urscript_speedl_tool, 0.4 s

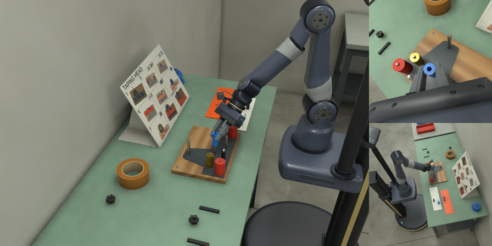R 109 881 1153, -56 74 -38, -56 0 83, 21. Base. Camera 997, -1 58 81, 100 1 0

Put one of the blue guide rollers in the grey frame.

speedl(in_tool([-0.075, 0.001, 0.081, 0.00, 0.00, 0.00]), a=5)
rq_move(255)
set_base([0.000, 0.000, 0.000])
